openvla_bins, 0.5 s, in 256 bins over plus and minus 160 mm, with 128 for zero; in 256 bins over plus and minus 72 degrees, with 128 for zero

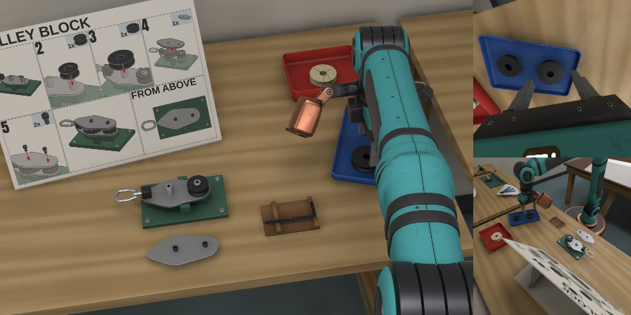R 251 -26 1326, 6 67 74, 13 73 -67, 74. Base. Camera 1877, -6 -67 -74

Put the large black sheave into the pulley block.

126 134 139 128 128 128 171 128 128 128
